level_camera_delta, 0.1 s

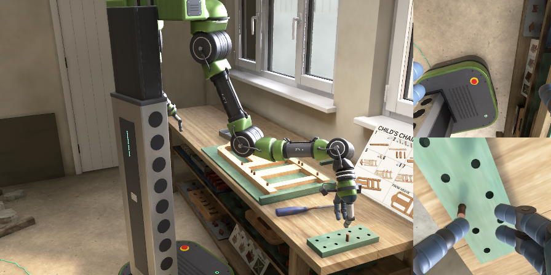R 436 695 1149, 4 100 9, -4 -8 100, 24, tips 0 -21 146, 12 20 147, -12 20 146. L -229 659 2079, -1 100 0, 95 1 31, 111, tips 0 65 146, 12 -63 147, -12 -63 147. Base. Camera 774, -1 32 95, 100 3 0

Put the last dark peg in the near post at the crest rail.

R503515476499507500501t500500500i500500500m500500500 L500500500t500500500i500500500m500500500 B500500500
